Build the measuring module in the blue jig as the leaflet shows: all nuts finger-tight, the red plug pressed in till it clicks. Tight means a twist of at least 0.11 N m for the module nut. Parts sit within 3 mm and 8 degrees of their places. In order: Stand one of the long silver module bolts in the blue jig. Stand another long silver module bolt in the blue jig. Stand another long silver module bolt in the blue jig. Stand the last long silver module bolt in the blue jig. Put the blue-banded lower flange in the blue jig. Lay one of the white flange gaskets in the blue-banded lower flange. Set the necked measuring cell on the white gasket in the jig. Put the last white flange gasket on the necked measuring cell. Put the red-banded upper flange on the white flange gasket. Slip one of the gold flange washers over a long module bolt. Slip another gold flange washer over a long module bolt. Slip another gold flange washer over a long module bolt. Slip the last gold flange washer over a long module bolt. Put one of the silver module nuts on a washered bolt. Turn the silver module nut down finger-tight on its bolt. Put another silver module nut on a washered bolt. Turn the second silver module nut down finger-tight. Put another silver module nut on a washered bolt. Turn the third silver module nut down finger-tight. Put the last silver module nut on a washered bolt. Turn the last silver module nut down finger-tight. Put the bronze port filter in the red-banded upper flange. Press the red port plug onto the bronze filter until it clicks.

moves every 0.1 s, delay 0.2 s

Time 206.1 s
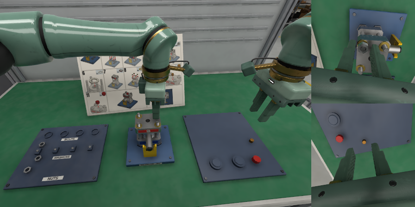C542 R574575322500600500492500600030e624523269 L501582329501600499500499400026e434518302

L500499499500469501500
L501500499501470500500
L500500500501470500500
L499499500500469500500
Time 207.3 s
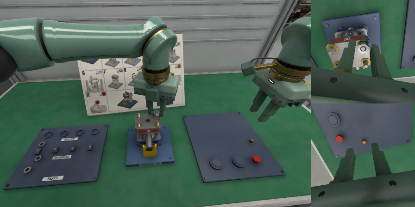C542 R574575322500600500492500600030e624523269 L502582329501600501596500473026e433521302

hold
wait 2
L500500499500500500495
hold
L500499499500500500495
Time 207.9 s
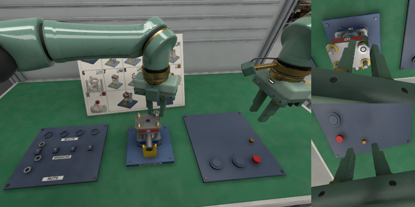C542 R574575322500600500492500600030e624523269 L502582329501600501596500473026e433521302

hold
L500499499500500500495
hold
L500499499500500500495
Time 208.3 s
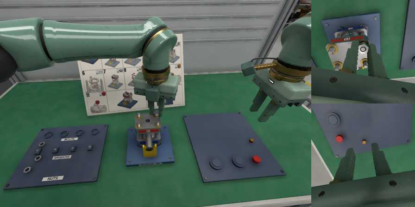C542 R574575322500600500492500600030e624523269 L502582329500600501596500473017e433521302

L500499499500500500504
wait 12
L500499500500505500500
L500499500500520500500
L500499499500534500500
L500499499500539500500
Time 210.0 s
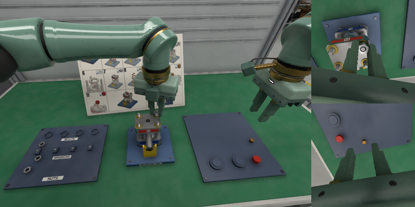C542 R574575322500600500492500600030e624523269 L502582329500600500594500467016e433521302

L500499499500540500500
L500499499500540499500
L500499499500540499500
L500499499500540500500
